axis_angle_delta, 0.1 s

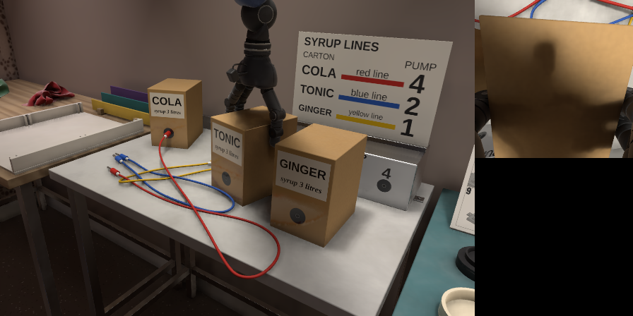R 810 35 1006, 0 0 -100, -11 99 0, 119, tips 0 -71 177, 15 71 178, -15 71 178. Base. Camera 312 -643 1295, 51 76 -40, 84 -55 2

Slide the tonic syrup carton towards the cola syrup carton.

position: 0.0 0.0 0.4; rotation: -0.97 -0.18 -0.19 0.1; gripper: 10.5; thumb: 0.0 2.0 0.1; index: 0.0 -1.8 0.2; middle: 0.0 -2.0 0.1
base: 0.0 0.0 0.0
